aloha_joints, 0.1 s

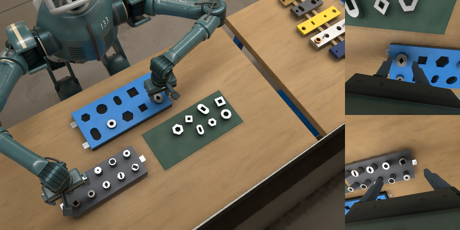R joints 106 43 -96 69 -81 99 -154, 556 -309 131, 0 0 -100, 1 -100 0, 110. L joints 105 41 -95 117 -77 89 -112, 384 135 82, -1 0 -100, -12 -99 0, 53. Torso joints 253. Base. Camera 882 -210 1253, -31 27 -91, 53 84 6
[1.834, 0.723, -1.664, 2.039, -1.352, 1.557, -1.959, 0.48, 1.850, 0.744, -1.681, 1.210, -1.406, 1.720, -2.684, 1.00, 0.253, 0.000, 0.000, 0.000]

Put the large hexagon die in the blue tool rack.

[1.806, 0.671, -1.661, 1.872, -1.377, 1.571, -2.143, 0.48, 1.850, 0.744, -1.681, 1.209, -1.406, 1.721, -2.684, 1.00, 0.253, 0.000, 0.000, 0.000]
